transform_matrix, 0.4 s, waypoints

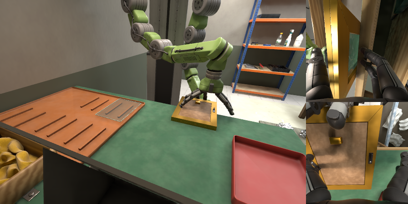R 458 180 23, 0 0 -100, 31 95 0, 126, tips 18 -101 127, 18 102 129, -18 102 129, -18 -103 128. L 400 156 -8, 84 -43 34, 30 -16 -94, 90, tips 18 15 152, 18 -91 138, -18 -90 139, -18 17 152. Base. Camera 1047 -39 340, -89 -3 -45, -5 100 2
right matrix: -0.949 0.314 -0.004 0.458 0.314 0.949 -0.003 0.180 0.003 -0.004 -1.000 0.023; gripper: 0.126; thumb: 0.018 -0.101 0.127; index: 0.018 0.102 0.129; middle: -0.018 0.102 0.129; ring: -0.018 -0.103 0.128
left matrix: -0.457 0.300 0.837 0.400 -0.890 -0.157 -0.429 0.156 0.002 -0.941 0.339 -0.008; gripper: 0.090; thumb: 0.018 0.015 0.152; index: 0.018 -0.091 0.138; middle: -0.018 -0.090 0.139; ring: -0.018 0.017 0.152
base: 0.000 0.000 0.000

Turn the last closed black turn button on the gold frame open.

right matrix: -0.950 0.311 -0.003 0.463 0.311 0.950 0.001 0.167 0.003 0.000 -1.000 0.023; thumb: 0.018 -0.100 0.127; ring: -0.018 -0.102 0.129
left matrix: -0.470 0.304 0.829 0.400 -0.883 -0.159 -0.442 0.157 -0.002 -0.939 0.343 -0.008; gripper: 0.091; thumb: 0.018 0.016 0.152; index: 0.018 -0.093 0.138; middle: -0.018 -0.091 0.140
base: 0.000 0.001 0.000
